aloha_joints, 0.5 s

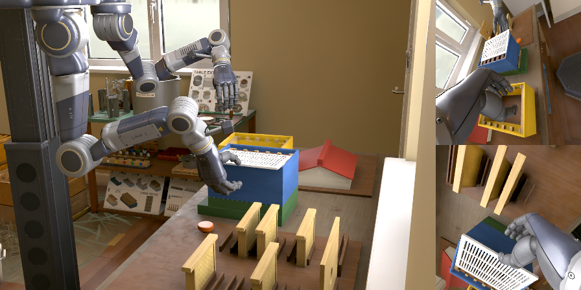R joints -6 6 16 103 24 -88 109, 481 -151 164, 52 77 -37, -3 -42 -91, 40, tips 15 19 124, 21 74 125, 4 74 125, -13 75 122, -28 76 109. L joints 75 49 -62 92 84 -102 -69, 405 312 242, 0 -1 -100, -22 98 -1, 29, tips 15 -25 124, 21 -69 126, 4 -69 126, -12 -69 121, -28 -71 109. Torso joints 726. Base. Camera 550 -1387 605, -9 95 -28, 100 9 -2
[1.315, 0.856, -1.084, 1.609, 1.463, -1.772, -1.200, 0.30, 0.015, -0.025, 0.124, 0.021, -0.069, 0.126, 0.004, -0.069, 0.126, -0.012, -0.069, 0.121, -0.028, -0.071, 0.109, -0.098, 0.099, 0.277, 1.803, 0.417, -1.535, 1.909, 0.42, 0.015, 0.019, 0.124, 0.021, 0.074, 0.125, 0.004, 0.074, 0.125, -0.013, 0.075, 0.122, -0.028, 0.076, 0.109, 0.726, 0.000, 0.000, 0.000]

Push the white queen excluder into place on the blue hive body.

[1.315, 0.856, -1.084, 1.609, 1.463, -1.772, -1.200, 0.30, 0.015, -0.025, 0.124, 0.021, -0.069, 0.126, 0.004, -0.069, 0.126, -0.012, -0.069, 0.122, -0.028, -0.071, 0.109, -0.111, 0.109, 0.260, 1.796, 0.356, -1.541, 1.924, 0.42, 0.015, 0.019, 0.125, 0.021, 0.074, 0.125, 0.004, 0.074, 0.125, -0.013, 0.075, 0.121, -0.028, 0.076, 0.109, 0.726, 0.000, 0.000, 0.000]
